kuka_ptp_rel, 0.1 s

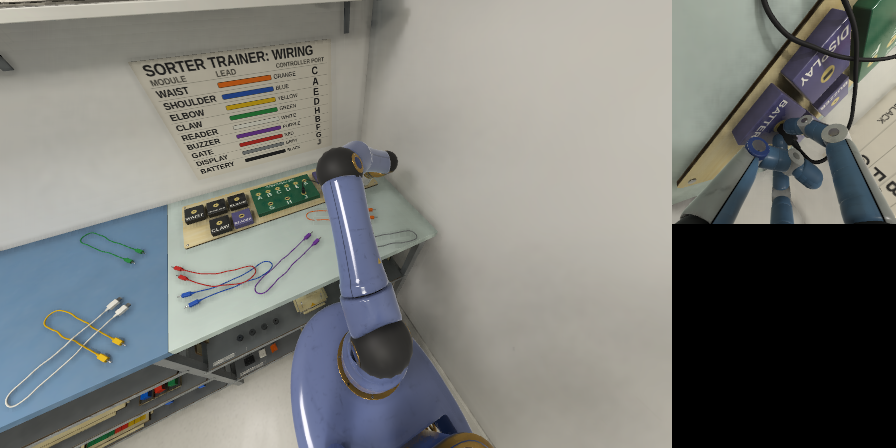R joints 6 55 -46 86 -84 -59 73, 664 -261 39, 67 16 -72, 69 20 69, 18, tips 0 28 99, 11 2 143, -12 1 143. Torso joints 454. Base. Camera 8 118 654, 58 -28 -77, -44 -90 0

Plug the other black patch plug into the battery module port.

PTP_REL {A1 0.00, A2 -0.22, A3 -0.08, A4 0.23, A5 -0.10, A6 -0.10, A7 -0.10}
GRIP(3.0)
